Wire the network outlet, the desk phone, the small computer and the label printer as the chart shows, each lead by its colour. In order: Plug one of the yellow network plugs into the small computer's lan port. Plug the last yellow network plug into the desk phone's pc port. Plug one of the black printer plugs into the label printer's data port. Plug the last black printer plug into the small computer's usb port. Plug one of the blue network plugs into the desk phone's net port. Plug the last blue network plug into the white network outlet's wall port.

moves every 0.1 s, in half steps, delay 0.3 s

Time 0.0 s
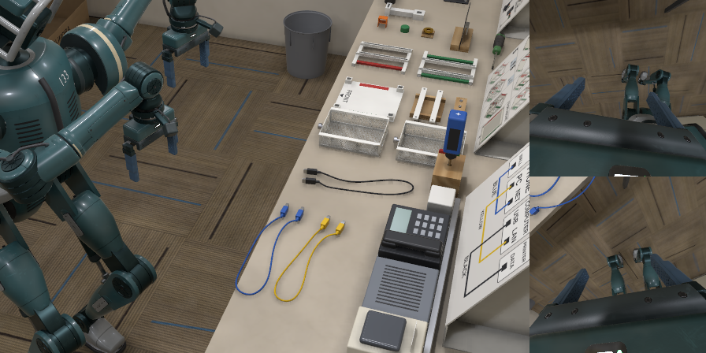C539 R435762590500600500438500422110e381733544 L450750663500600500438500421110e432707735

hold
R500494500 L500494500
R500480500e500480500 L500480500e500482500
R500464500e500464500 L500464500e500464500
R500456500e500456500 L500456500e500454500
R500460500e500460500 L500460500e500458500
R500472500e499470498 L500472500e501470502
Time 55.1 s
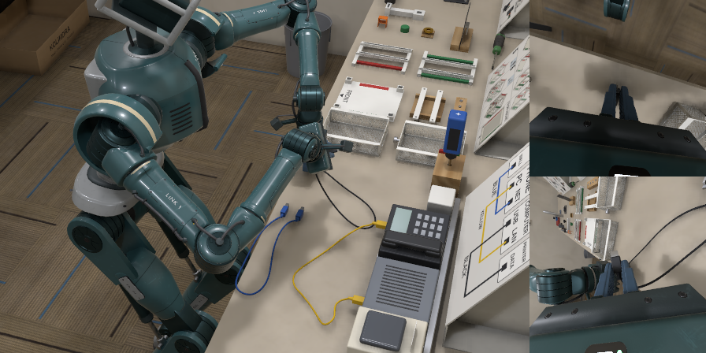C539 R535783630538561569520568429015e471773535 L525816657500600499525501597008e520739728

R504456473487508503500 L516426500507546489500e496456498
R504454473487508503500 L517430499508550488500e497466497
R505454475488508502500 L520430499508550488500e496472498
R506454476488508502500 L520430499507550489500e493470501
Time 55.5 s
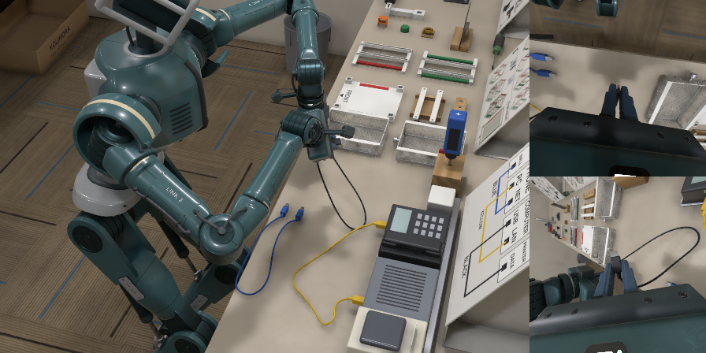C539 R537773624541567562514562423015e474765533 L527798658505600502545496589008e518730730

R505454475490508503500 L520430496505550488500
R505454475488508502500 L520430496505550488500
R505456475488508502500 L517428496507550486500
R504456476488508502500 L517428496507550486500
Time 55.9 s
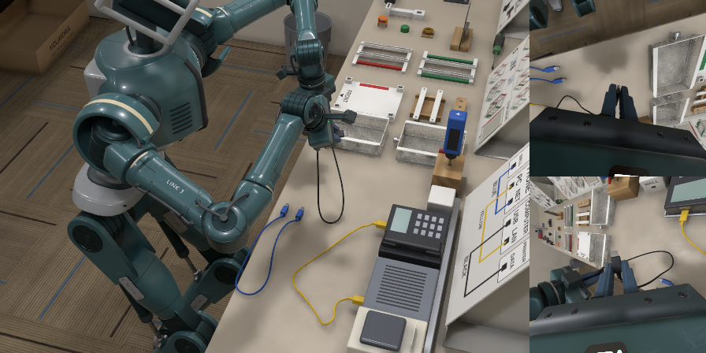C539 R538763618543573552508555417015e477754532 L531782657516599503576486564008e516722730

R504454476488508502500 L519430495507550486500
R505454475488508502500 L519430495507550489500
R505454475488508502500 L516432494507550489500
R504456471487508503500 L514436489508550488500e492476499
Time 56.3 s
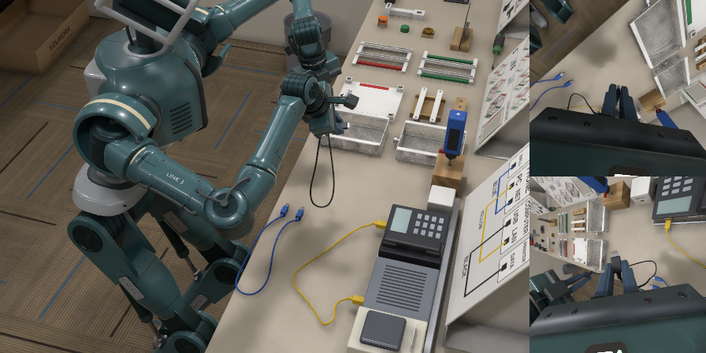C539 R539753613546578543502547412015e479745533 L535766656526597500592475531008e514717731

R501460463487508503500 L512442483507550486500e492476496
R490470435487510503500 L511448475507550486500
R482478406487510503500 L509454467505552488500
R473488390488508505500 L504454442500556487500
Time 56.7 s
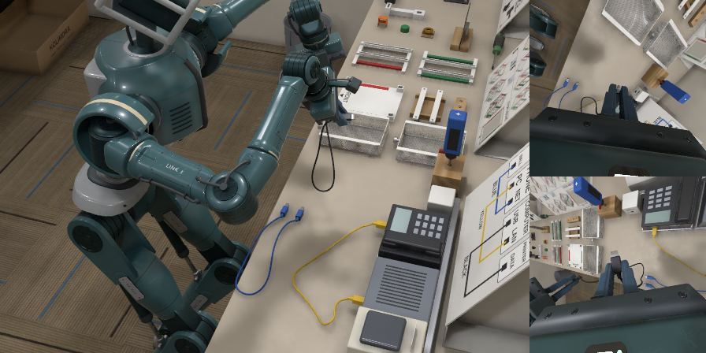C539 R539744607546582533496539408015e480736533 L538753654533594495594466496008e512713731

R470494385490508503500 L502456418493560488500
R468496386490508503500 L498466400491560489500
R468496386488508505500 L496480392490558490500e526492450
R471496386487508503500 L492488387488556489500e527496444
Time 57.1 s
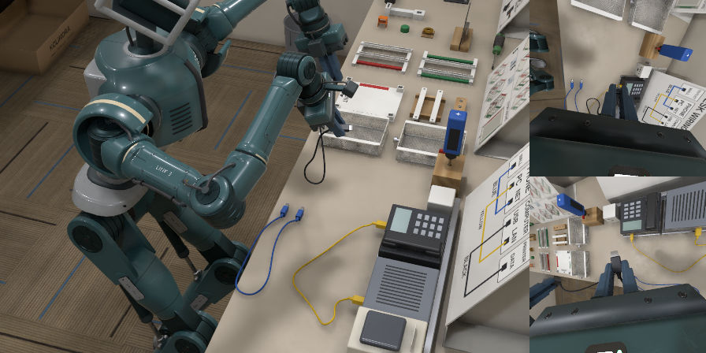C539 R536741589546585524490532406015e474734526 L539744646537591483584459464008e513711729

R472496394487508503500 L490492397490550490500e525500446
R482498432 L492496434494532492500
R494498474 L497498474
hold
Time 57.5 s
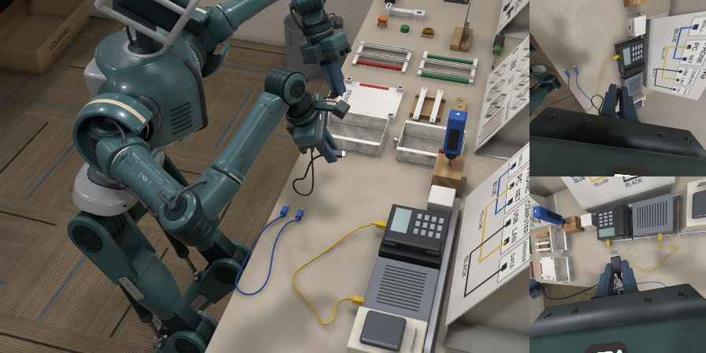C539 R529740562546588513484523404015e458734513 L538740621532586461557450435008e520709716

hold
hold
hold
R487498453496504501500 L497498456496522498500
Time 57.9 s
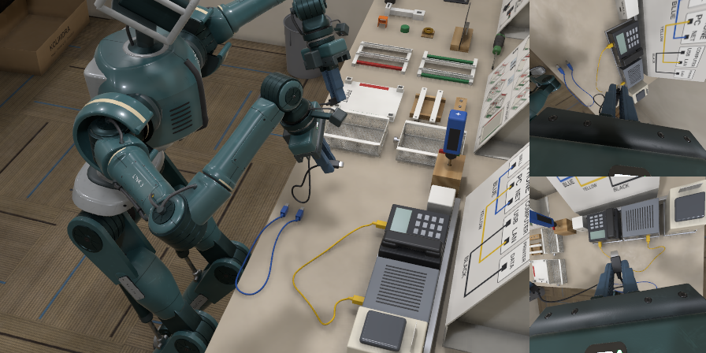C539 R528740559545588512483522404015e456734512 L538740617531585458552448432008e521709714

R475496407490508503500 L491494411492544494500
R469496381490508503500 L485494385489552493500
R468496383490508503500 L482492385486552496500
R468494386487508503500 L485492388486554499500
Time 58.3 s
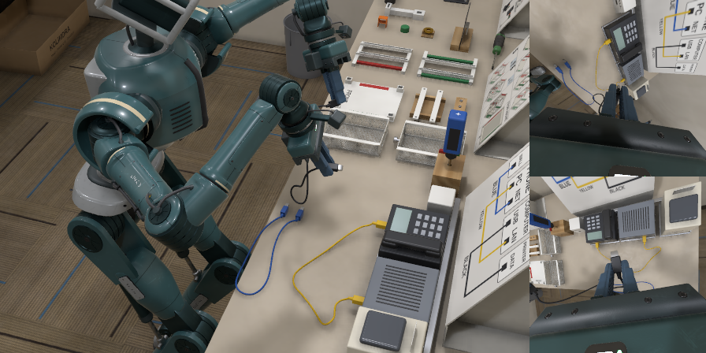C539 R526739550545589508480518404015e451734509 L537739609525584452541445427008e523711708

R468494386487508503500 L483492389486554499500
R467494385488510505500 L482492390484554500500
R468494386488510505500 L483492392484554500500
R469494388487508503500 L484492396486552499500
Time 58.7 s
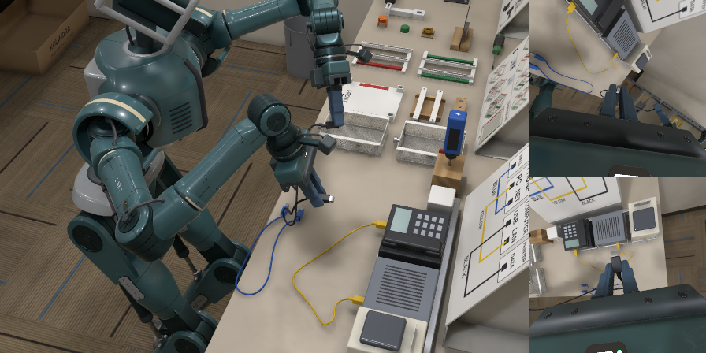C539 R520738525543590498475510404015e440734505 L534738585505579438510438422008e528716691

R473504395487508503500 L484496402486550499500
R489542439 L489514436490532498500
R511584491 L496536477
R524606519 L503546500e506518511
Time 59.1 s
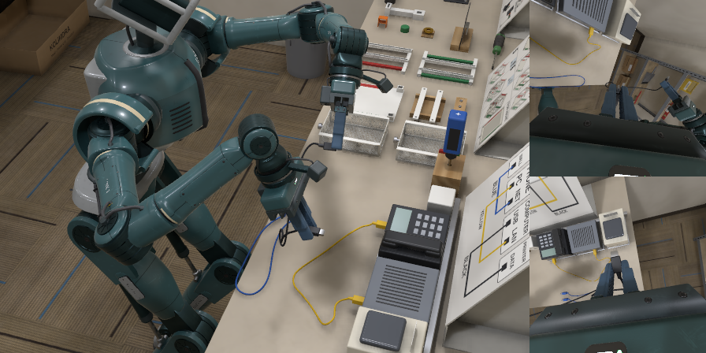C539 R514737504541591489469502405015e434733503 L531736565484573434484432429008e528721674

R523610525 L503548503
R521610522 L501550502
R522608521 L500550503
R522608521 L501548502
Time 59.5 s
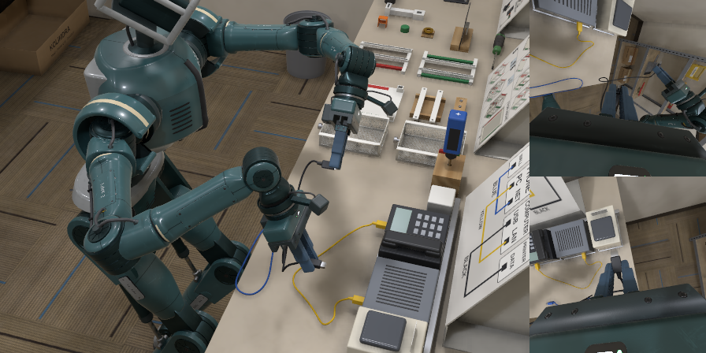C539 R517758503540591486468500405015e428740502 L531745560478571433477429433008e528727667

R519610520 L500546500
R519608520 L499530498
R521606519
R520602515
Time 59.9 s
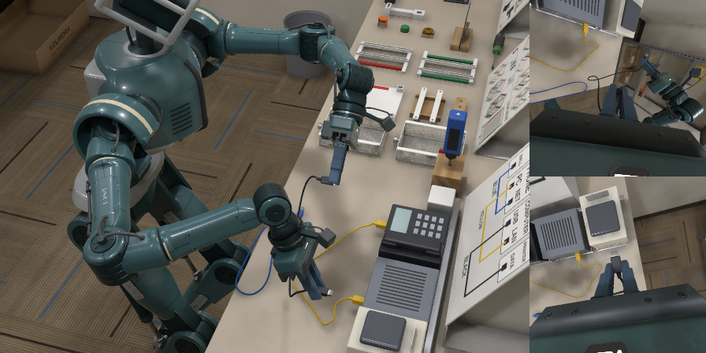C539 R521781507540591486468500405015e427747502 L531755560478571433477429433008e529733669

R518598509
R518594503
R519588497
R516566494
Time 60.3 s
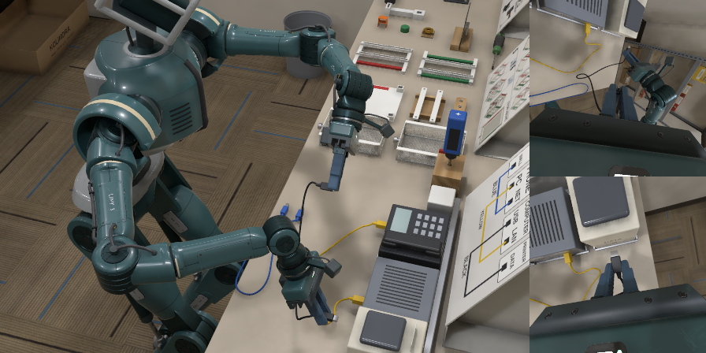C539 R525800510540591487468500405015e429752503 L531756560478571433477430433008e529734669

R512542495
R506518498
hold
hold
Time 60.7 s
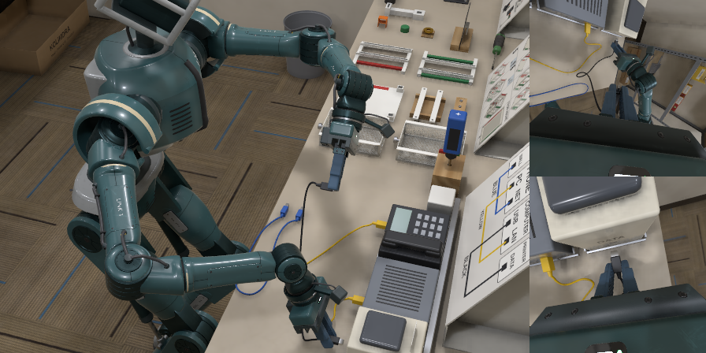C539 R528816509540591487468500405015e432759505 L531756560478571433477430433008e529734669

hold
R506498498500500503500
R512498495
R518498493
R518498493
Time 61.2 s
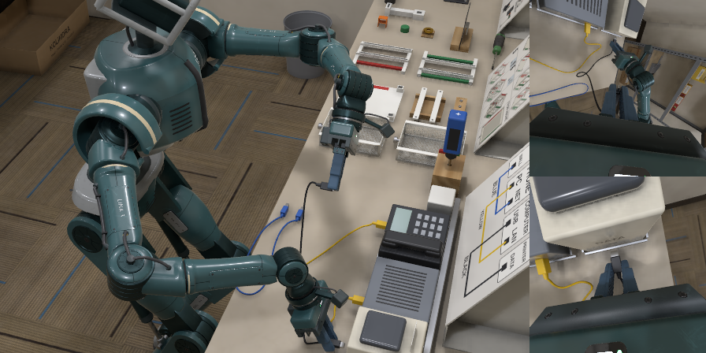C539 R529817509540591486468500405015e434760506 L531756560478571433477430433008e529734669

R518500493
R518498493
hold
hold
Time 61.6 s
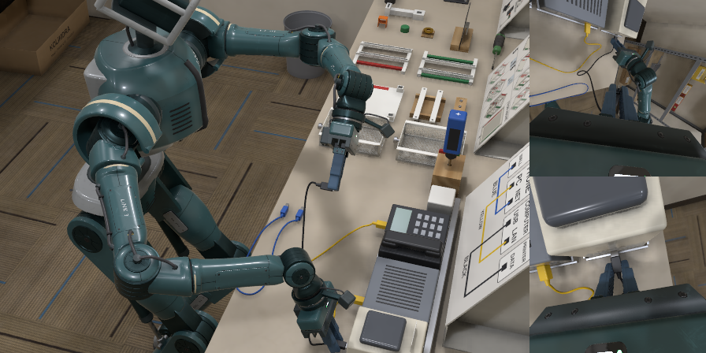C539 R532817508539591487468500405015e437760507 L531756560478571433477430433008e529734669

R507498496
hold
R510498497
R516498494
R522498492
hold
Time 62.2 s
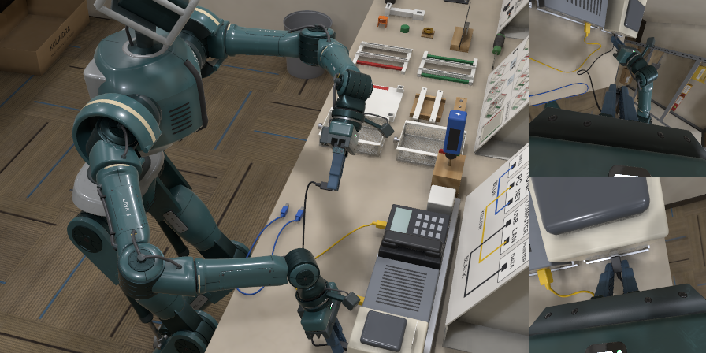C539 R533817507538592487468500405015e438760507 L530756560478571433477430433008e529734669

hold
hold
R506498498 L503502500
R498498501
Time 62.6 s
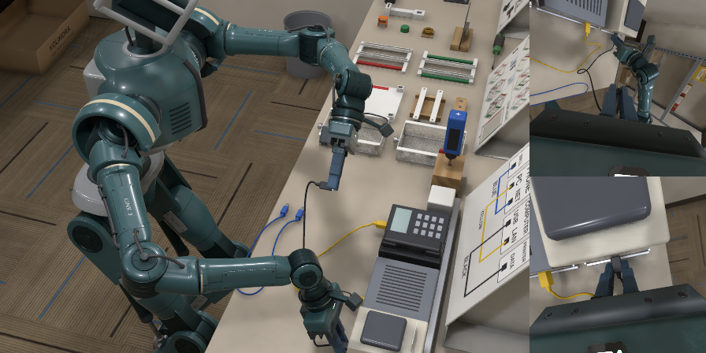C539 R534817507537592487468500405015e440760508 L530756560478571433477430433008e529734669

R496498501
hold
hold
R498498501501500502515
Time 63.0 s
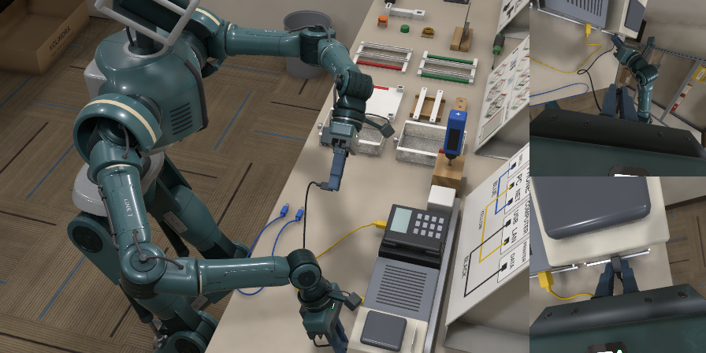C539 R534817507539591486468500405015e438760507 L531756560478571433477430433008e529734669

R497498503501500502512
R498498501500500500500
hold
R497494500
R482458510
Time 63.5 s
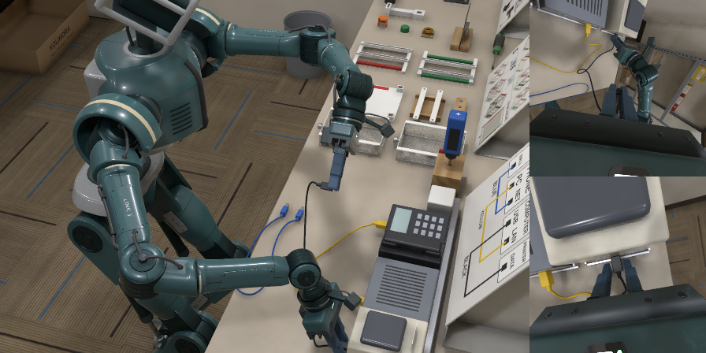C539 R534817507539591487468500405027e438760507 L531756560478571433477430433008e529734669

R468420521503500497503
R468400540513500494500
R472402554525500492500
R477404563532500489500
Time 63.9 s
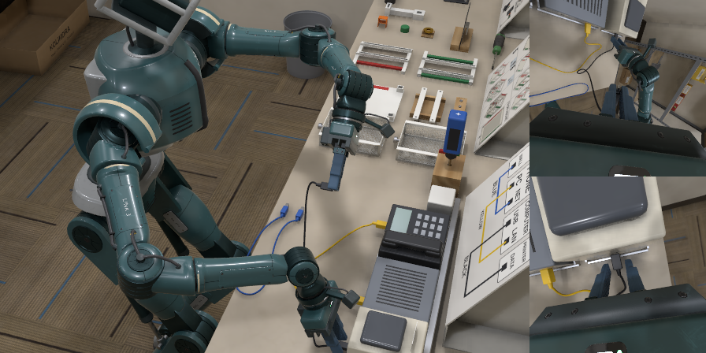C539 R532811509539591487468500405027e435757505 L531756560478571433477430433008e529734669

R477406566532500489500 L501500502
R478406568532500489500
R478406568532500489500
R477406566535500489500e475474495
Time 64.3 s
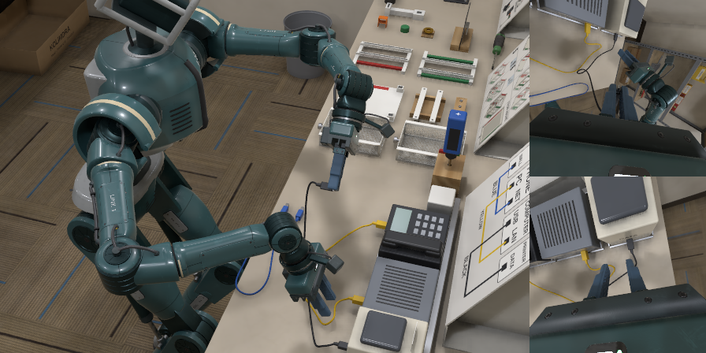C539 R526794518544590500468515407030e429753503 L531756560478571433477430433008e529734669

R477402566534500488500
R476402569534500488500
R476404569532500489500
R480404566534500488500
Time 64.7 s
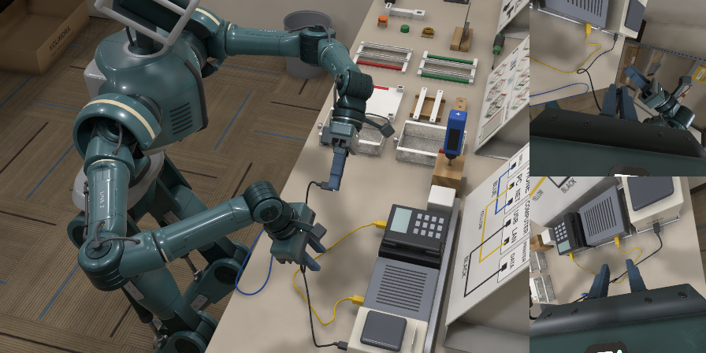C539 R521771533552583522470542414030e422746502 L531756560478571433477430433008e529734669

R486410568534498488500
R512454571525498492500
R535500567515500496500
R530518543506500498500
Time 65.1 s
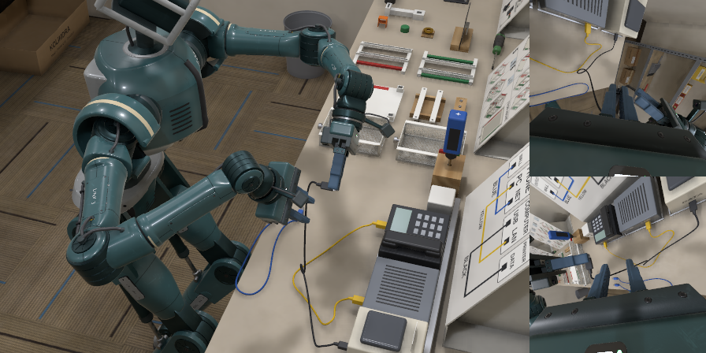C539 R516754545558572538474561425030e420744501 L531756560478571433477430433008e529734669

R513510515
R500500500
hold
hold
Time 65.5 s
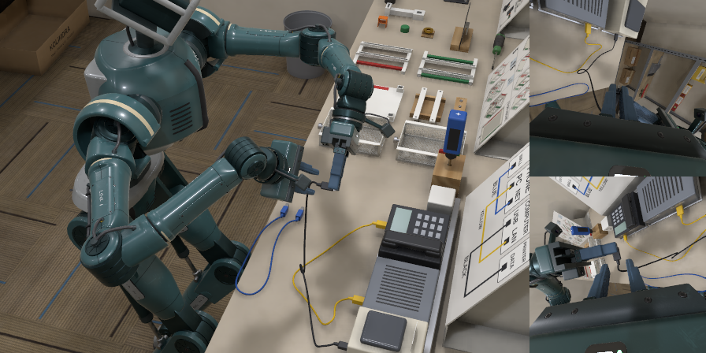C539 R520749558561565547477570433030e426746502 L531756560478571433477430433008e529734669

hold
hold
hold
hold
R510510510501498502503
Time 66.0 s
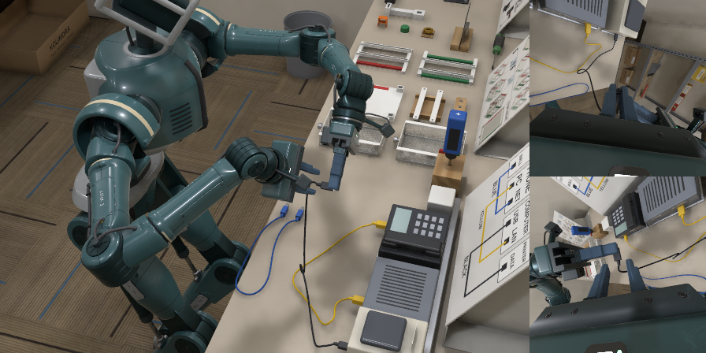C539 R520749558561564547477570433030e426746502 L531756560478571433477430433008e529734669

R521522519503496503500
R528530524503496503496
R526530522
R520522517
R512512511
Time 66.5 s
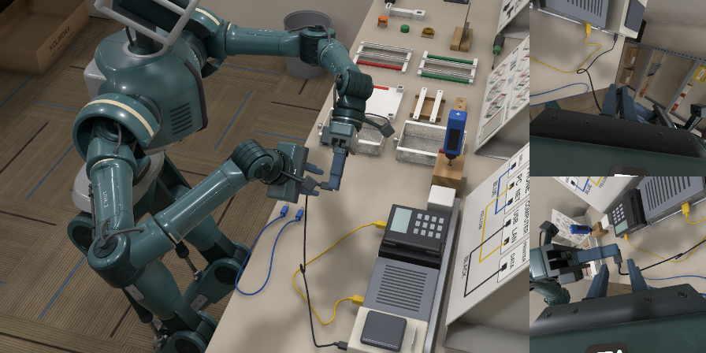C539 R523752561559565549477571433033e429747503 L531756560478571433477430433008e529734669

R505504503
hold
R500500500
R500500500500500500472
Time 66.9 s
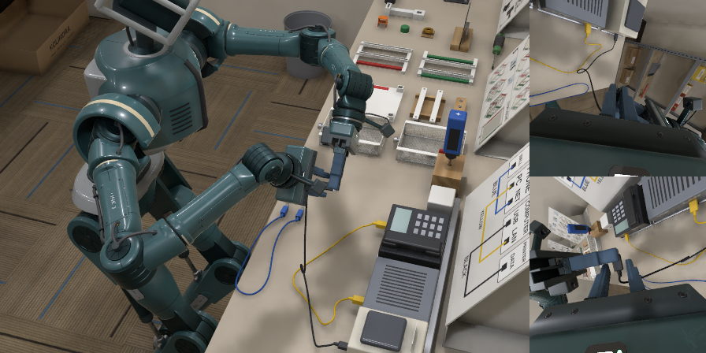C539 R527756564559565549477571433028e434750504 L531756560478571433477430433008e529734669

hold
hold
hold
hold
hold
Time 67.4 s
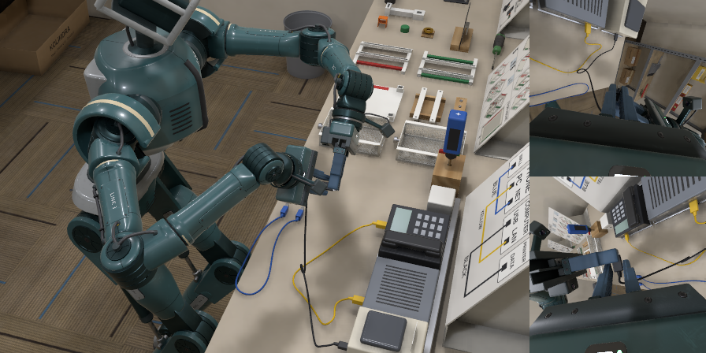C539 R527756564558565549477571433016e434750504 L531756560478571433477430433008e529734669

L499500498500500500515
hold
hold
hold
L505486519
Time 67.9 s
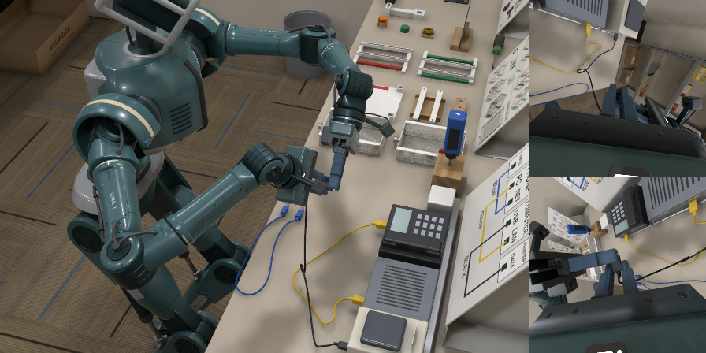C539 R527756564559565549477571433015e434750504 L531756560478571433477430433017e529734669

L515462553
R506522498488500505500e513494503 L519460583507498496507
R519560495469500510500e531496506 L515486599517498489500
R528590490455500514500 L508514607524498482500
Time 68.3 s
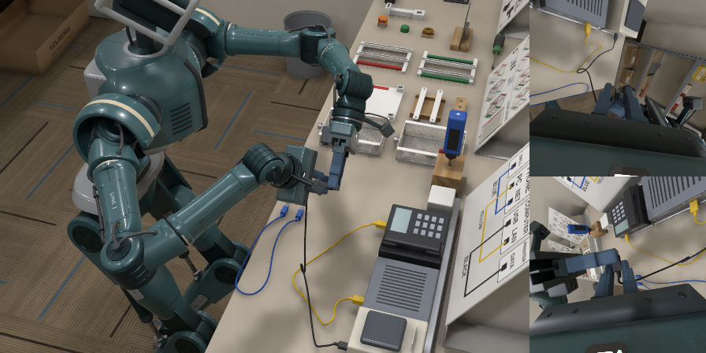C539 R527756564559565549477571433015e434750504 L531754563478571433477430433023e530732673

R534600488450502515500 L508526613526496481500
R533598486450502515500 L506528614527496480500
R533596486450502515500 L506528614527496480500
R531594484449502516500 L506528614527496483500
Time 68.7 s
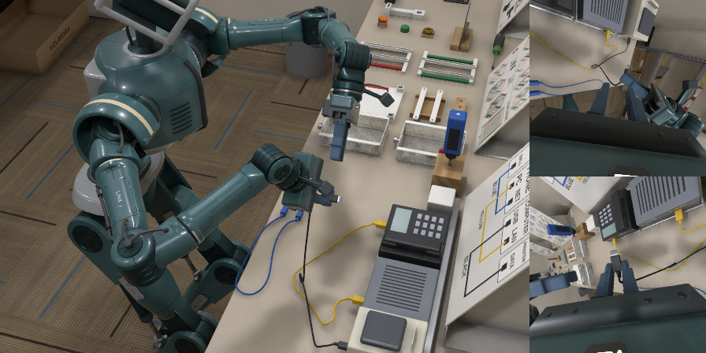C539 R531770562553578532473552419015e443750507 L534752584486580442473441424030e531727690

R528592484449502516500 L508528616527496483500e483482577
R525588487459500513500 L506528617526496481500
R521586491475500508500 L505528616526496481500
R521586493490500503500 L505526616527496480500
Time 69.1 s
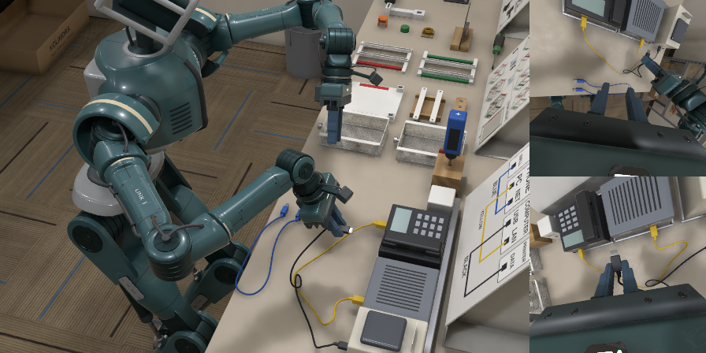C539 R538790559544590501468517407015e457753514 L535758607499591458469459414030e528724706

R519586495497500500500 L506526614529496481500
R515570496 L506524614527496483500
R512548495 L506524614527496483500e464498566
R509526498 L504518590521498485500e470500551
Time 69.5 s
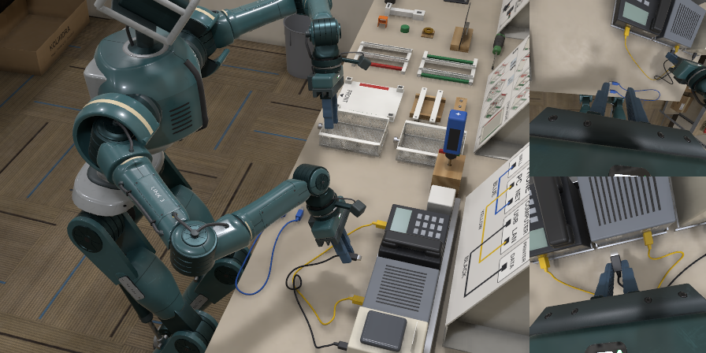C539 R543808558540591486468500405015e462759519 L535764632513596475467481407030e522723721

L503508544
hold
hold
hold
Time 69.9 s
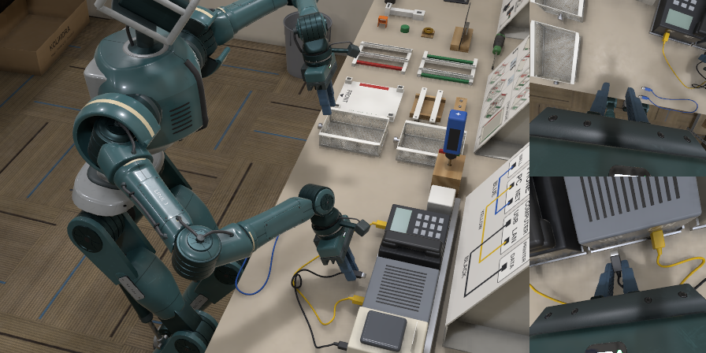C539 R545817557540591486468500405015e462762520 L536768652525597491468499405030e516724731

hold
R508502494
R515502490
R519502489
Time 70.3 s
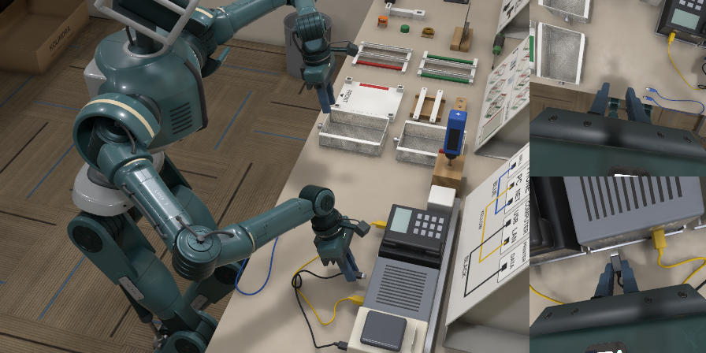C539 R545817557540591486468500405015e462762520 L536768652524597492468500405030e516724731

R519500492
R518500493
R518500493
hold
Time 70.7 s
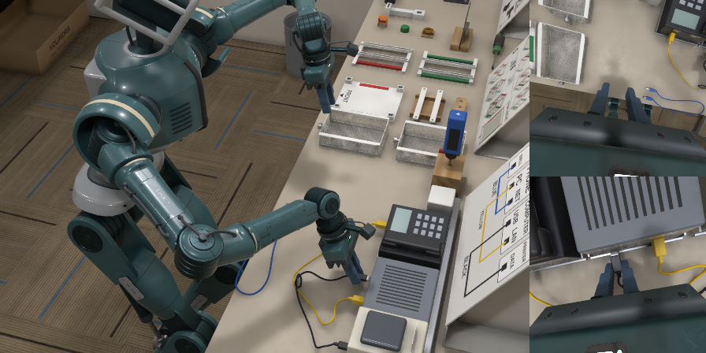C539 R548817555540591486468500405015e463761521 L536768652524597492468500405030e516724731

R512500495
hold
hold
R513500494
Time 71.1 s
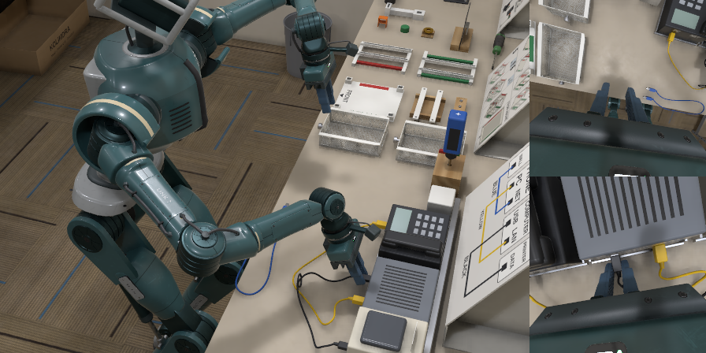C539 R550817555540591487468500405015e465761522 L536768652524597492468500405030e516724731

R519500492
R521500491
hold
hold
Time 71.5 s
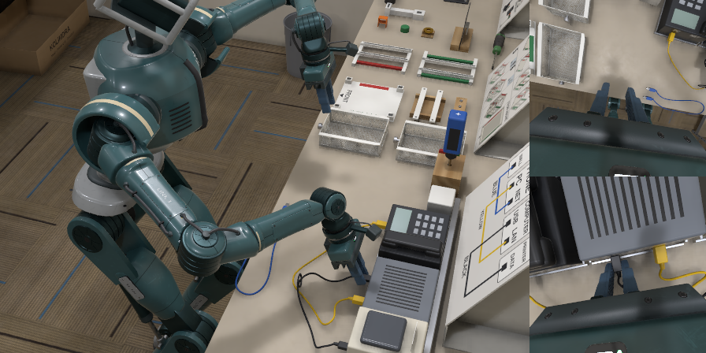C539 R550817555539591487468500405015e466761523 L536768652525597492468500405030e516724731

R522502492
R524502491
R525502490
L504504499
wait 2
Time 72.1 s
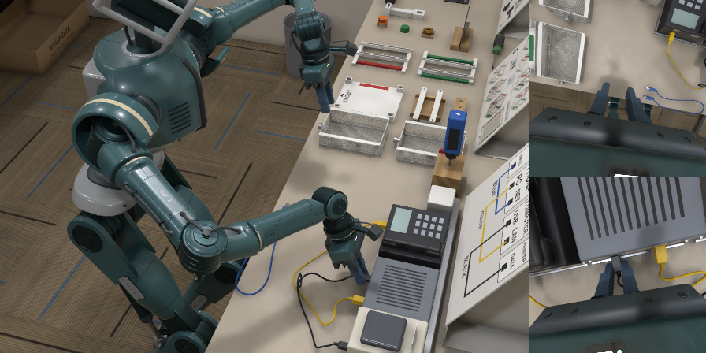C539 R550817555538592487468500405015e466761523 L536767652525597492468500405030e516724731

hold
R518502493
R512500495
R506500498
R500500500
hold
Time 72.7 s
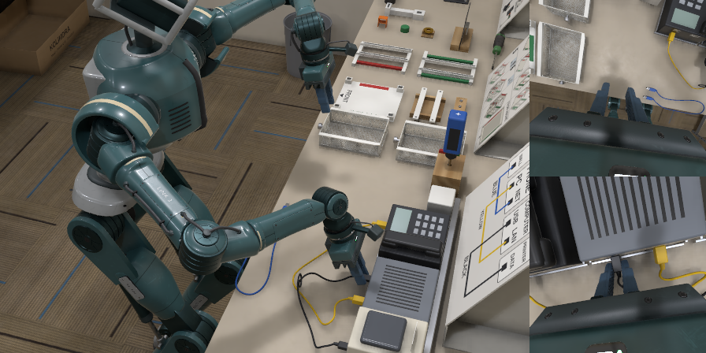C539 R550817555538591487468500405015e466761523 L536768652525597492468500405030e516724731

R500500500
hold
hold
hold
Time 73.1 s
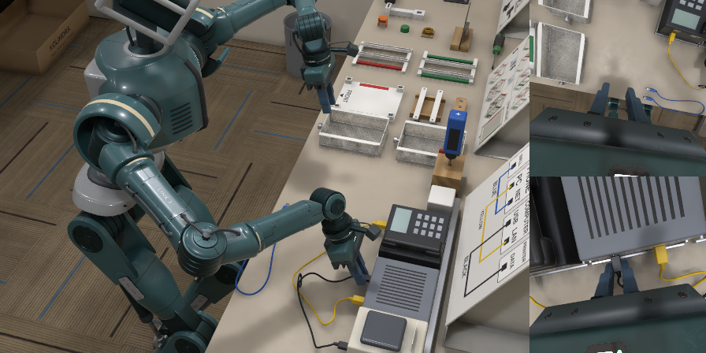C539 R550817555540591486468500405015e465761522 L536768652524597492468500405030e516724731

hold
hold
R497500500
hold
hold
R497500500500500500514
R497500500500500500512
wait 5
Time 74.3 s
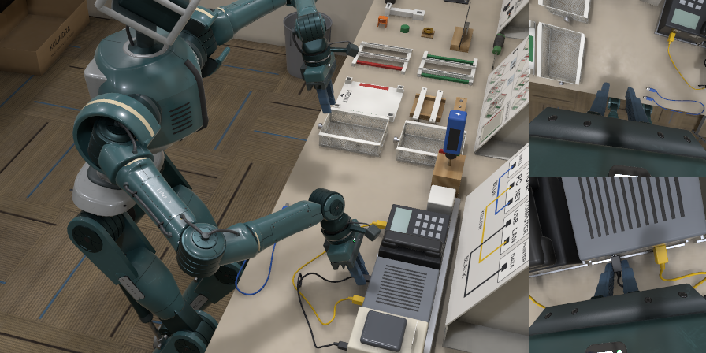C539 R550817555541590487468500405015e465761522 L536768652524597492468500405030e516724731

hold
R494486502 L496506493501488502500
R484462506 L488520479501468504500
R474444509503500500500 L480530467499452508500
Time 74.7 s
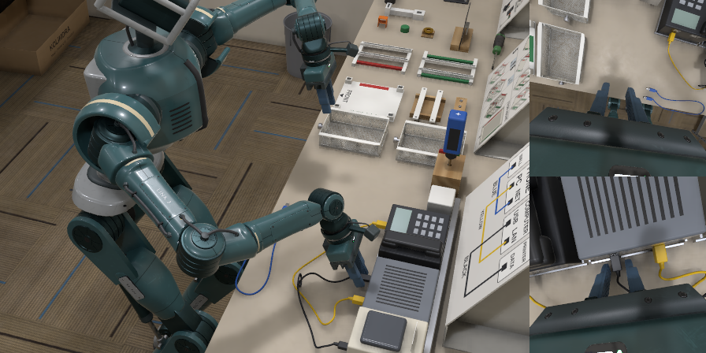C539 R550817555540590487468500405027e464761522 L536768652524597492468500405030e516724731

R466442512507496499500 L478532461499446508500
R459446516514492499503 L478532461500446510500
R454450517523490496500 L478532461500448510500
R451454520529488497500 L478532461498448510500e519498445
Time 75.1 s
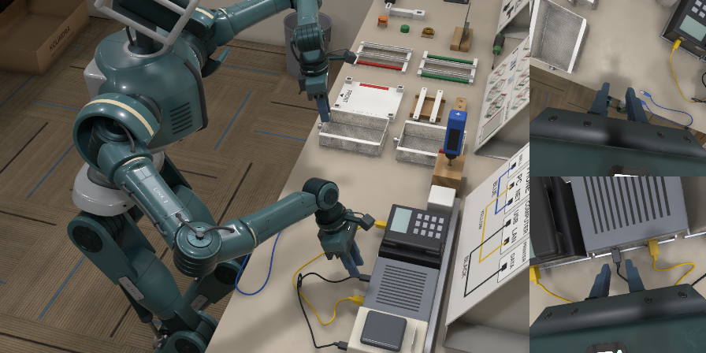C539 R545808556541591489469502405027e462757518 L533773646521598498497499400030e522724722

R451456522529488497500 L479530463499446508500
R449456524530488496500 L481532461496446508500
R448456522530486496500 L480534460494448508500
R448454522530486496500 L480532460494448508500
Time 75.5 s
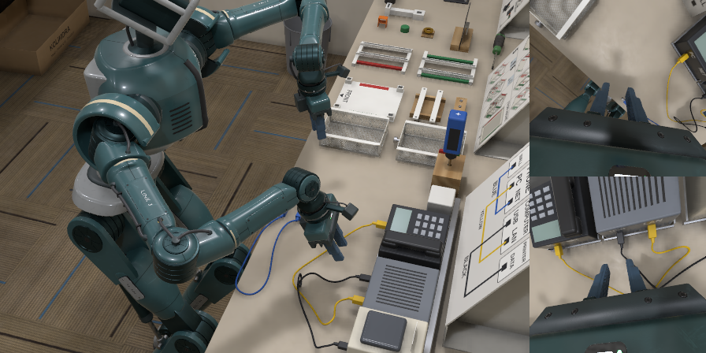C539 R535798560543590509477520405030e451755511 L529780638514599505535500406030e526724710

R448454522527486495500 L480530460492446506500
R448454522527488495500 L478532461492446506500
R447454521529488497500 L481530464492448506500
R447452521530486496500 L483532467494450505500
